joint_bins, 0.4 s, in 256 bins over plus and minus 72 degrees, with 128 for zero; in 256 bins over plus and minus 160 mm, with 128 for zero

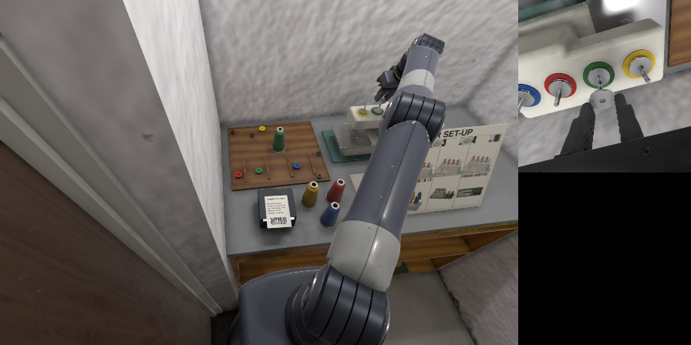R joints 35 75 13 12 75 -36, 699 -386 244, 34 1 -94, -1 100 0, 26. Torso joints 591. Base. Head -7 54. Camera 15 143 818, 58 -7 -81, -13 -99 0

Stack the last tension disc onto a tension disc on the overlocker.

128 128 130 128 126 127 1 128 128 128 128 128 128
